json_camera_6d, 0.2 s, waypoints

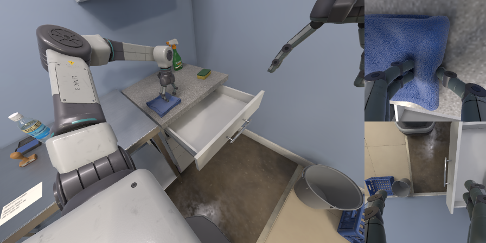R 288 -113 269, 18 67 72, -66 -46 60, 126, tips 0 -75 146, 12 74 147, -12 74 147. L -75 -149 748, 6 75 66, 74 -48 47, 36, tips 0 27 145, 12 -26 147, -12 -27 147. Camera 1321, -18 -67 -72
{"right": {"position": [0.288, -0.113, 0.269], "rotation": [-0.730, 0.579, -0.363, -0.659, -0.458, 0.596], "gripper": 0.126, "thumb": [0.000, -0.075, 0.146], "index": [0.012, 0.074, 0.147], "middle": [-0.012, 0.074, 0.147]}, "left": {"position": [-0.075, -0.149, 0.748], "rotation": [-0.666, -0.459, 0.588, 0.743, -0.476, 0.470], "gripper": 0.036, "thumb": [0.000, 0.027, 0.145], "index": [0.012, -0.026, 0.147], "middle": [-0.012, -0.027, 0.147]}}

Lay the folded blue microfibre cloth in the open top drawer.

{"right": {"position": [0.289, -0.113, 0.269], "rotation": [-0.730, 0.580, -0.362, -0.659, -0.459, 0.596], "gripper": 0.126, "thumb": [0.000, -0.075, 0.146], "index": [0.012, 0.074, 0.147], "middle": [-0.012, 0.074, 0.147]}, "left": {"position": [-0.079, -0.144, 0.747], "rotation": [-0.671, -0.446, 0.592, 0.738, -0.483, 0.471], "gripper": 0.021, "thumb": [0.000, 0.019, 0.145], "index": [0.012, -0.017, 0.146], "middle": [-0.012, -0.018, 0.146]}}
